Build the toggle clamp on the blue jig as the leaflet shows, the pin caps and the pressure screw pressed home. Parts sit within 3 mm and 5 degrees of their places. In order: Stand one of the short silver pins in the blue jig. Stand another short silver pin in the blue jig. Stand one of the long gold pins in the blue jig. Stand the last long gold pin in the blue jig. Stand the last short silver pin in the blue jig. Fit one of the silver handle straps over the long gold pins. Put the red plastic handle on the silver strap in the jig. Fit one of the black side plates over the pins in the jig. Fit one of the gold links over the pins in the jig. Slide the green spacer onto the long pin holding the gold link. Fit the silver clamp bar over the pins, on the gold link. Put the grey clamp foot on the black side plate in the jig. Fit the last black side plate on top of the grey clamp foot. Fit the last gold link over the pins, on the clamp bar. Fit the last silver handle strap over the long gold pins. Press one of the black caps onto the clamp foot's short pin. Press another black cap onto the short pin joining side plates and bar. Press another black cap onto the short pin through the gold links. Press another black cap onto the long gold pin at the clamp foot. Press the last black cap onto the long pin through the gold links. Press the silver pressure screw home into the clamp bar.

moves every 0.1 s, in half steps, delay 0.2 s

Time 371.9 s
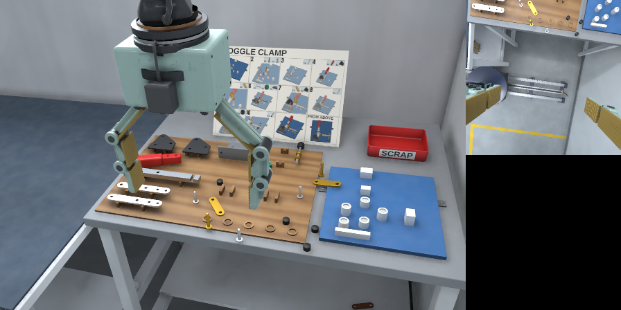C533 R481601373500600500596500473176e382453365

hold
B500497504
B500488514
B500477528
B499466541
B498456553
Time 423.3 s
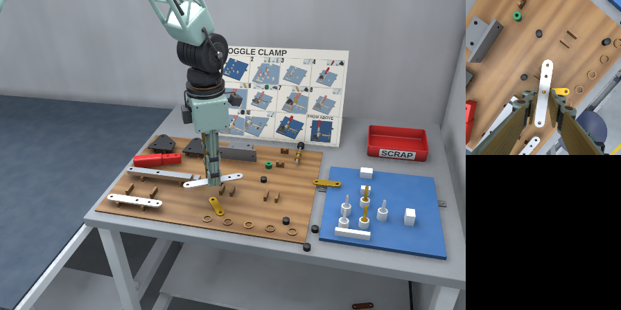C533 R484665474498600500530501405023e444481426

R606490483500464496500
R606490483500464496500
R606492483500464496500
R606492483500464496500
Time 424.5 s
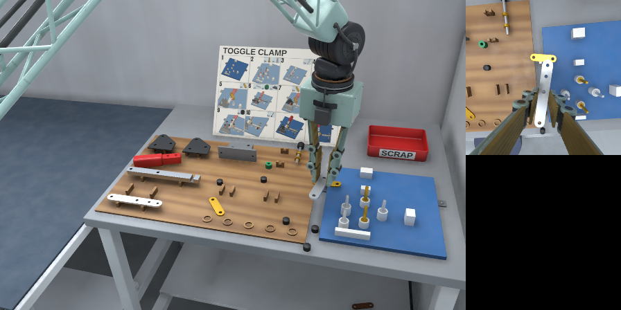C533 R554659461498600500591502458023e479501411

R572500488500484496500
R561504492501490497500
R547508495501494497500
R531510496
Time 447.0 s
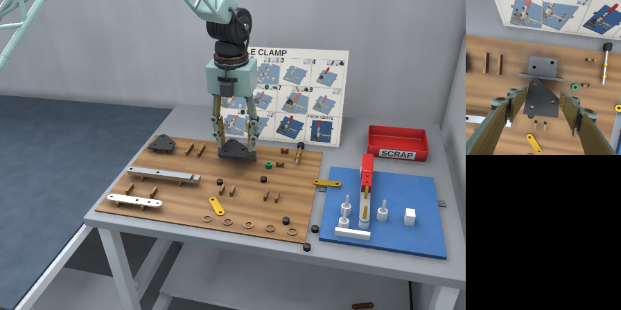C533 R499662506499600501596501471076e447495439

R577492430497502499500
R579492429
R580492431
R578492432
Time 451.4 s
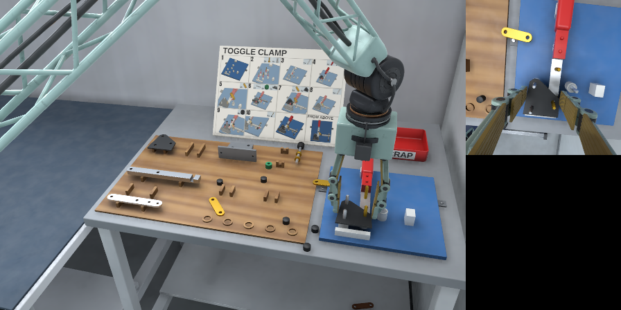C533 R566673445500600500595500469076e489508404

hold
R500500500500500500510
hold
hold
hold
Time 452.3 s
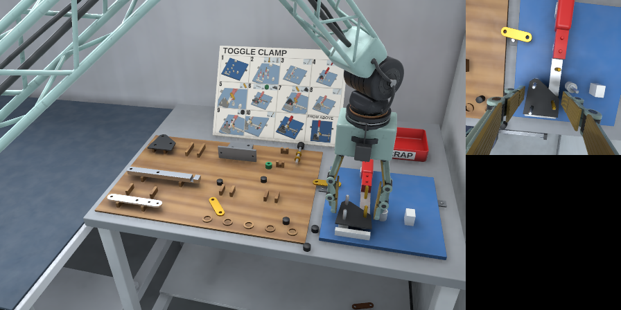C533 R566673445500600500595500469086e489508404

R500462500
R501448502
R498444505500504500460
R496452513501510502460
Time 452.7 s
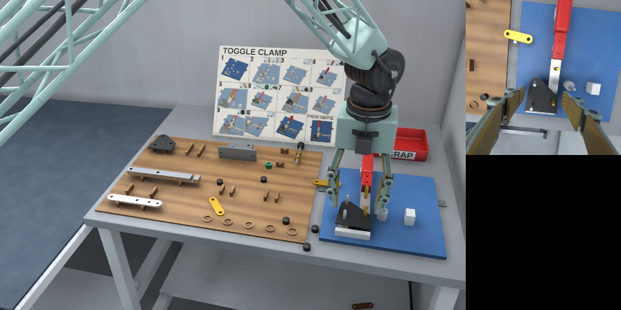C533 R566665445500600500595500469087e486504403

R493466526501524502460
R489482541498544501460
R486496552498556501461
R486506556498562501500
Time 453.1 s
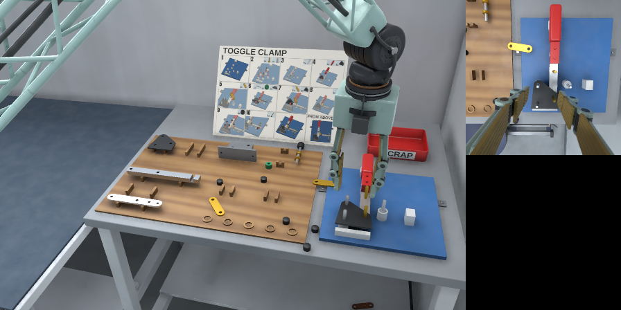C533 R564657451500600501587500451054e483500404

R485512555500564500500
R486516556502564499500
R485518555502566499500
R485520555503566501500
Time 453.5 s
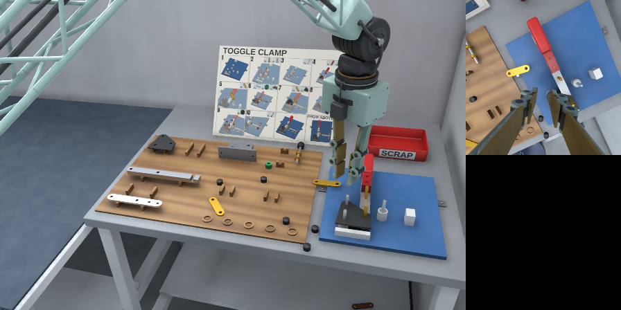C533 R561659463500600500554500416029e481504412

R487524554503564501500
R487524551502564499500
R488530548502564499500
R487538542502564499500
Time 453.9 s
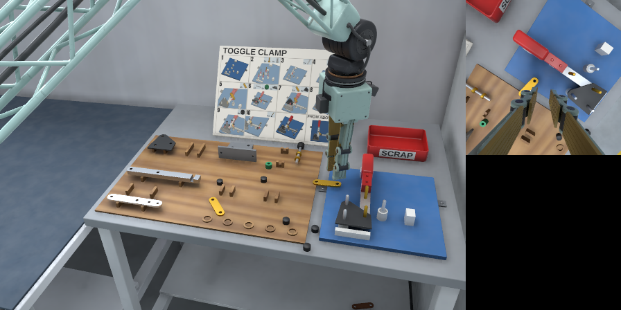C533 R558664475500600500505500400029e481510420

R490540534502554499500
R494538523502536499500
R498530510502520499500
R499520503
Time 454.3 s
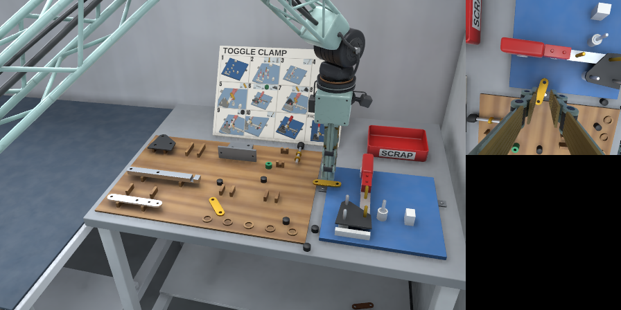C533 R556672483500600499466499406029e481517426

R498512501
hold
hold
hold
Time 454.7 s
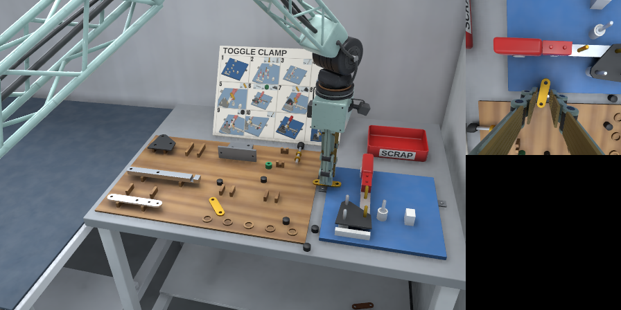C533 R556675483500600500463500407029e482519427

R507494496502502499505
R513488491504502498500
R520490486510506497500
R522498487515508495500
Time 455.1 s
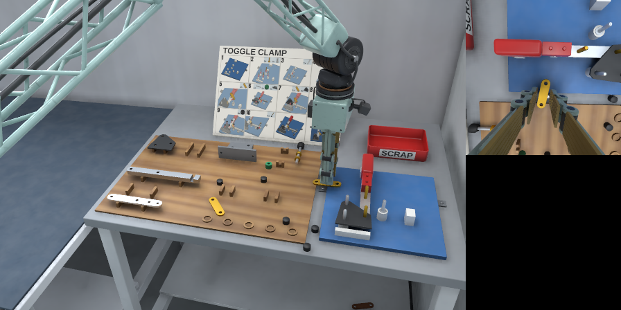C533 R557674482501600501462501408029e482517425

R518500487511506495500
R512498492505502497500
hold
hold
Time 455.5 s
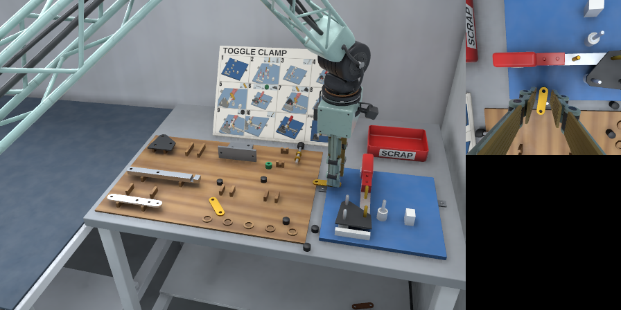C533 R561674480504600509458509410034e483514420

hold
R500510500
R501522502501502502500
R501524502
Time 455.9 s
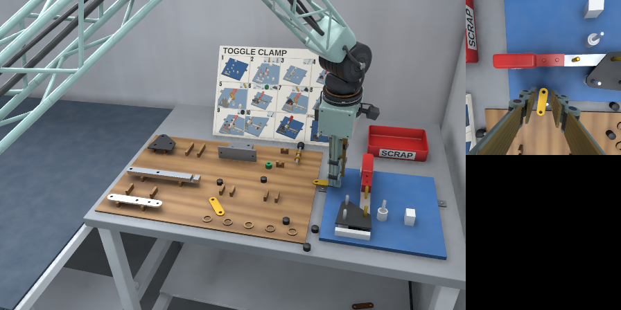C533 R561674480504600509458510410034e484515420

R501516502
hold
R500504500
hold
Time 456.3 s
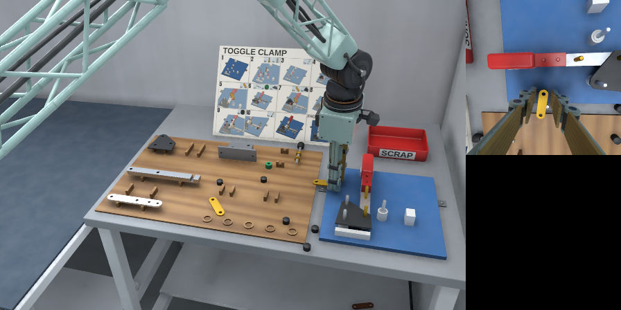C533 R561678480503600509457509410034e485517421

R500500500500500500466
R500500500
hold
hold
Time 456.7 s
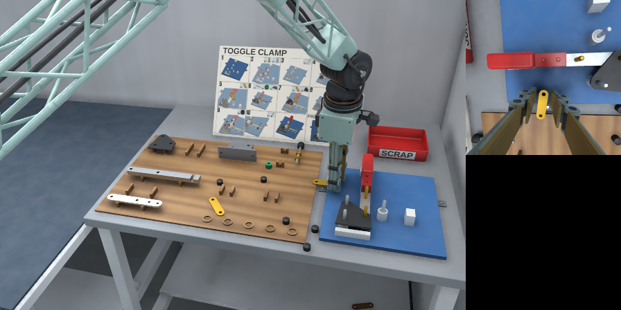C533 R561678480503600509457509410028e485517421

hold
hold
R500492500
R500478500
R503462496
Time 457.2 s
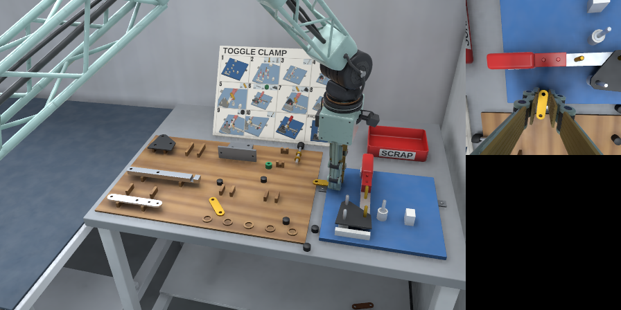C533 R561678480503600509457510410021e485517421

R506450490501506502500
R513446480503512505500
R519450470502520508500
R527458460503524510500
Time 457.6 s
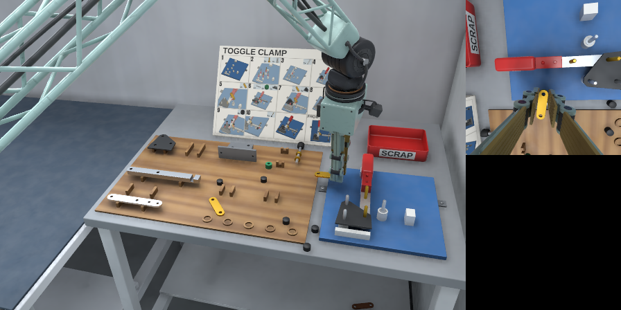C533 R563668478503599510453510412021e483511417

R534462447503528510500
R541466439503530510500
R545472433502532513500
R545478433501532511500
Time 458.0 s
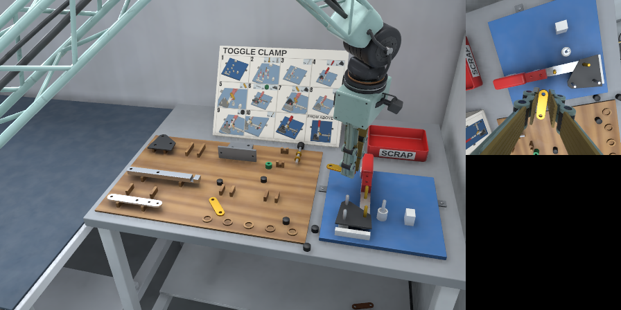C533 R570659467499599512435508425021e487508408

R544484436501530511500
R538494443500526509500
R532506453499522507500
R522518464500518504500
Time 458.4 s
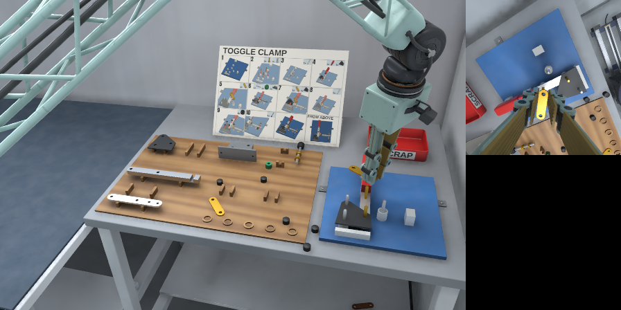C533 R579655452493599514419503442021e494510398

R515526477499512503500
R509528487
R503522496500502500500
R500510500
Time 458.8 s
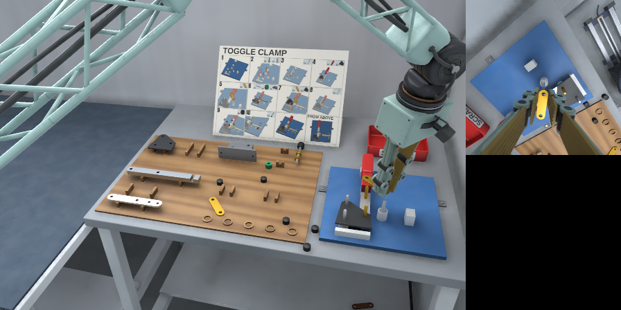C533 R583660447491598515414500450021e498515395

R500502500499500498500
hold
hold
hold
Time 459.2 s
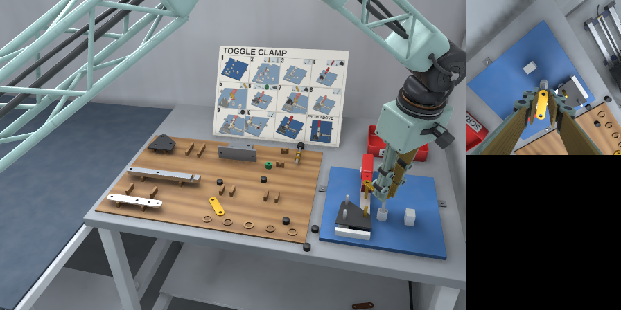C533 R583662446492599515413500450021e498515395

R500502500
R500504500499502503500
R500508500
R500510500
R503510501
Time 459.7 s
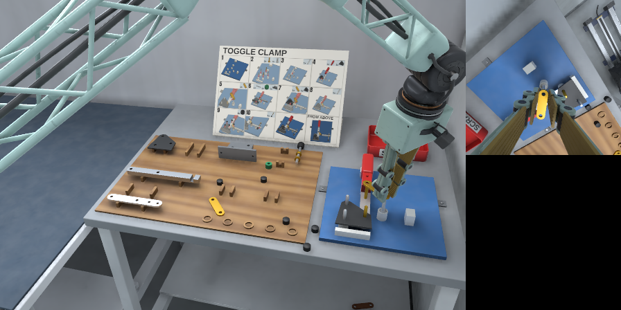C533 R583663446491599514413499451021e499516395

R503510501
R500510500
R500510500
R500510500
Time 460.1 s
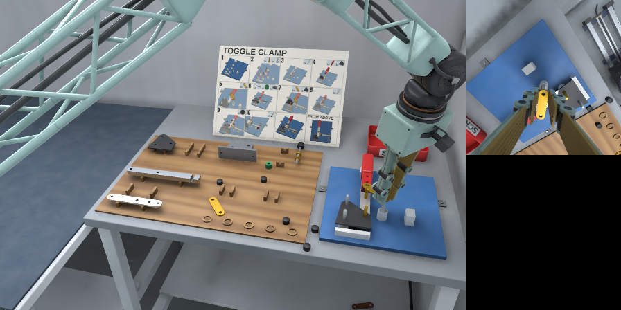C533 R583665447490599514413499451021e500518396

R500510500
R500510500
R500510500
R500510500
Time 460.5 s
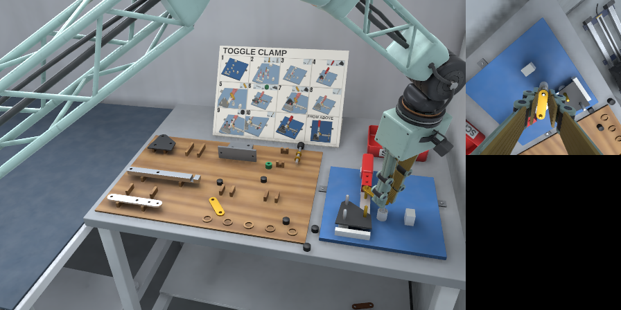C533 R583667447491599514413499451021e500519396

R500508500
R500508500
R500510500
R500510500
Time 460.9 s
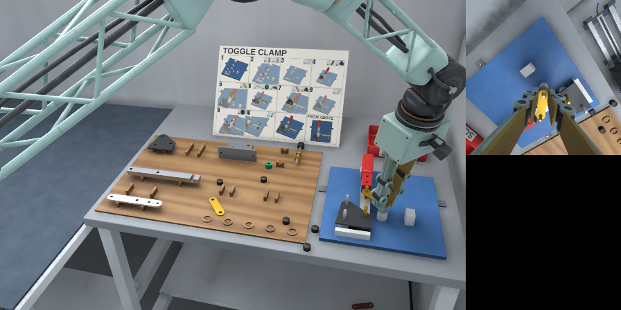C533 R583669447491599514413499451021e501520396

R500510500
R500510500
R500510500
hold
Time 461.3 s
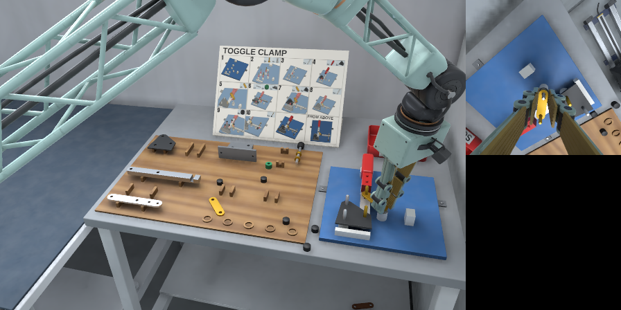C533 R583672446491599514413499451021e501522396

hold
hold
R498502501500500500510
hold
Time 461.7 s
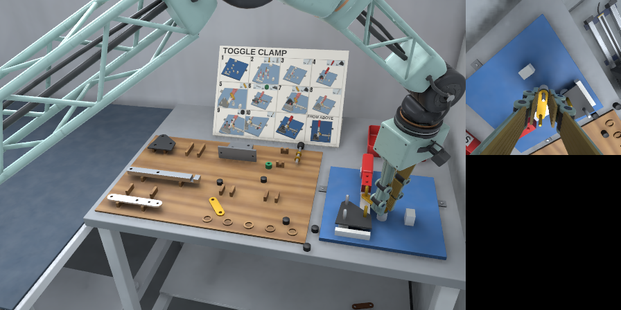C533 R583673447491599514413499451021e502522396

hold
hold
R500496500
R500484500
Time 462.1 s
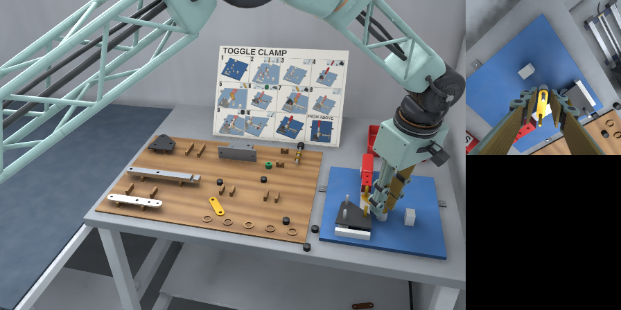C533 R583673447491599514413499451031e502522396

R499470498
R499458498
R499450503
R491456509500498500500
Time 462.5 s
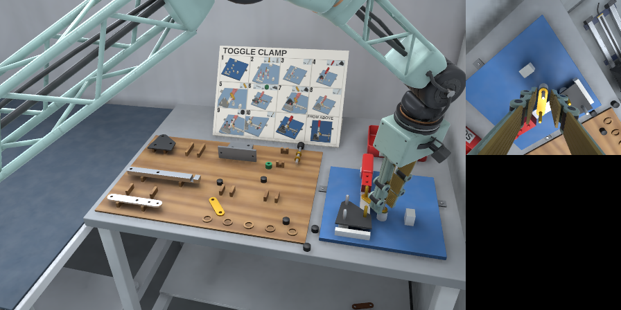C533 R583668446491599514413499451031e500518396

R480466519500496500500
R467478532499490498500
R453486544498482496500
R444496553498474496500
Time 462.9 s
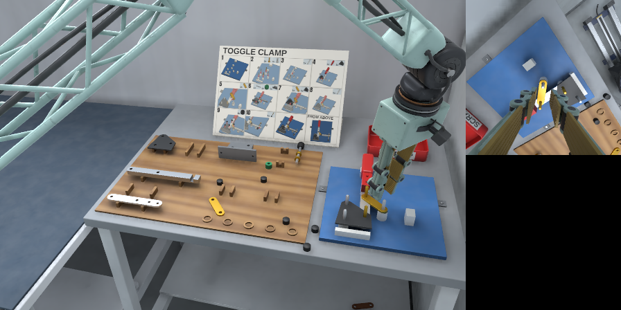C533 R580659449492599515414500449031e495512397

R437502558497466495500
R436508559497464495500
R436510561497464495500
R437510558497464495500
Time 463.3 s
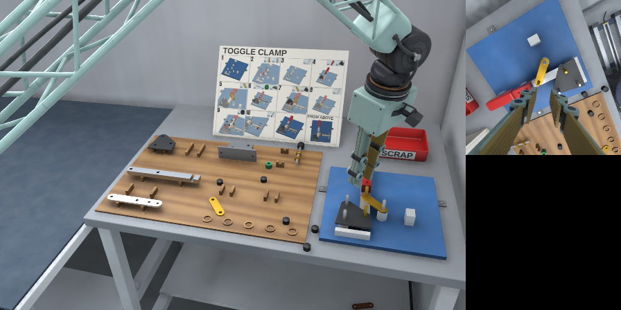C533 R567659462493599511428503431031e487507406

R436510561499466494500
R436512559497466495500
R437512558498464496500
R436512559498464496500
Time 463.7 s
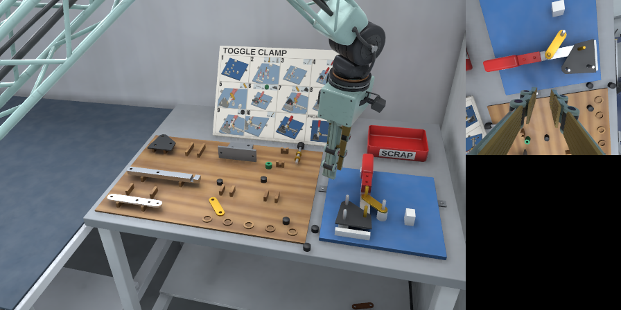C533 R553661475496600508449505414031e479505417

R436510559498466496500
R436512559496466497500
R437514558496464497500
R436514559496464497500
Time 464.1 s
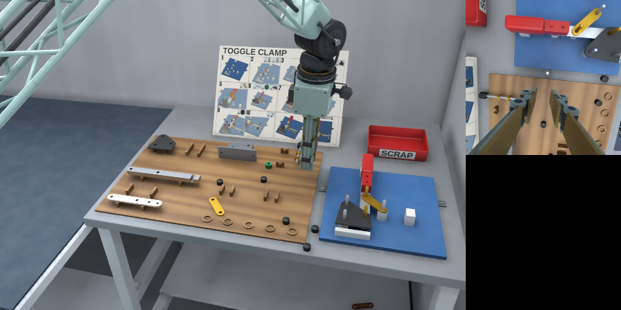C533 R539664488497600505474504403031e470505427

R437514558498466496500
R445518552499472498500
R453518544499478498500
R465520533499486498500
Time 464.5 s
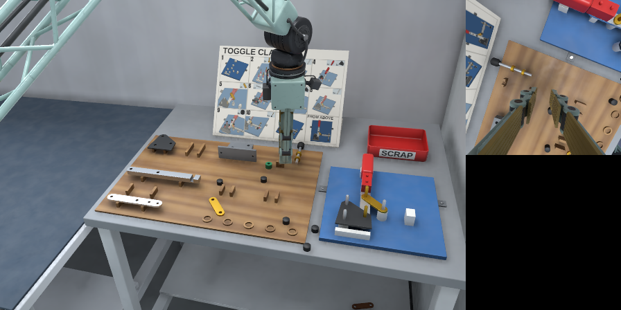C533 R525667501500600501501501400031e462506437

R474520524500492500500
R485518514
R492514506
R496508502
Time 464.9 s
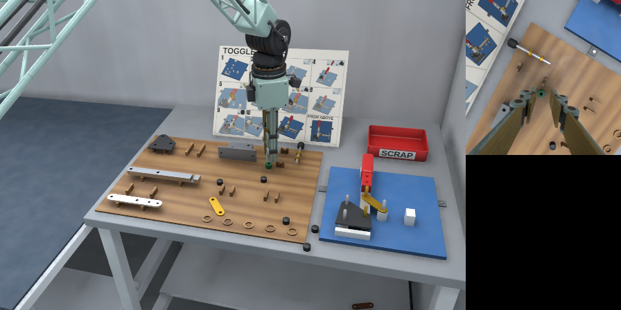C533 R518672508501600500511499401031e459509442

hold
hold
hold
R500508500
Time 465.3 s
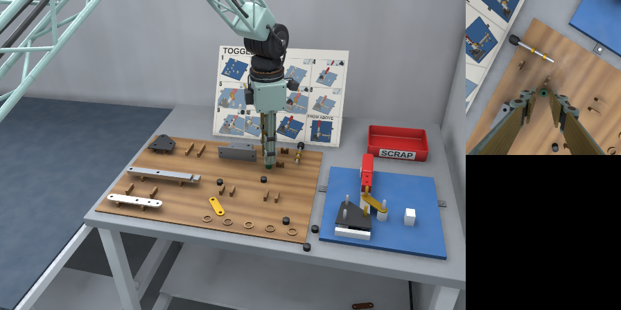C533 R518673509500600500511500401031e459510443

R500520500
R500526500
R500524500
R500518500
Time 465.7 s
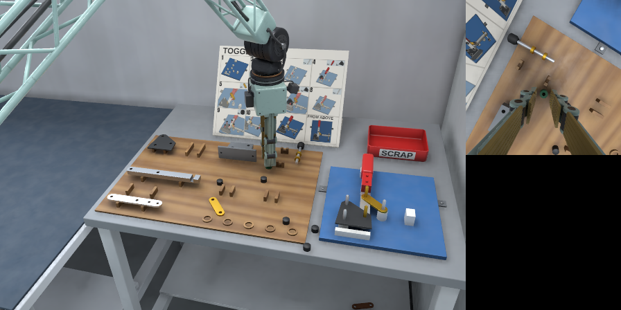C533 R518677509500600500511500401031e460512444

R500514500
hold
hold
R500500500500500500468
